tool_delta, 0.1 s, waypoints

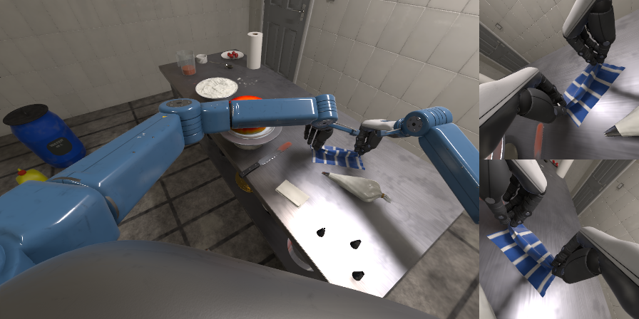R 530 595 585, 1 100 0, -9 0 100, 0, tips 21 57 177, 30 74 179, 6 72 178, -18 70 173, -39 73 155. L 347 590 608, 0 100 0, -54 0 -84, 0, tips 22 -58 177, 30 -75 179, 6 -70 178, -18 -70 173, -39 -73 155. Camera 652, 0 75 67, 100 0 0

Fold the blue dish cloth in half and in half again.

R502485510500500501500t503527489i498483493m500493497r500501500l500500500 L508513515500499501500t503473489i498517493m501507496r500499500l500499500
